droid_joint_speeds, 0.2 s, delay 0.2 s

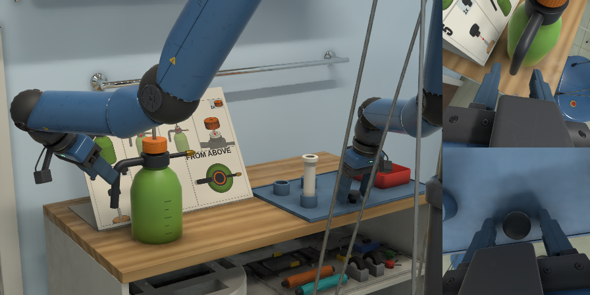R joints 27 1 80 6 -66 -23, 452 -380 28, 27 -3 -96, -10 -100 1, 64. L joints 19 27 59 45 -92 -101, 595 230 168, 15 -69 -71, -98 -18 -3, 44. Torso joints 830. Base. Camera -645 895 594, 76 -60 -26, -62 -78 -1

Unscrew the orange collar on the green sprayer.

[0.00, -0.01, 0.01, 0.00, 0.00, 0.00, 0.25, -0.12, 0.06, -0.32, 0.03, 0.27, -0.10, 0.53, 0.000, 0.000, 0.000, 0.00]
